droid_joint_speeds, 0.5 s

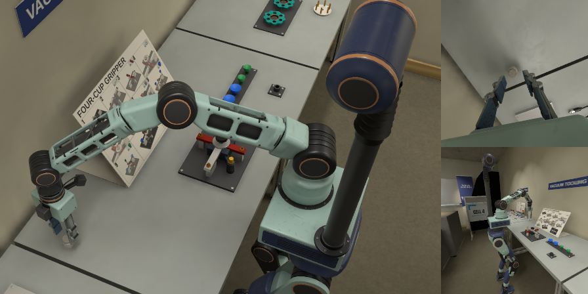R joints -16 64 26 58 -26 62 -40, 603 313 73, 0 0 -100, -99 16 0, 46. Torso joints 387. Base. Camera -70 937 1424, 23 -61 -76, -92 -39 4

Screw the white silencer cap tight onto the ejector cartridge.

[0.00, 0.07, -0.02, -0.03, -0.01, -0.04, -0.01, 0.66, 0.000, 0.000, 0.000, 0.000]
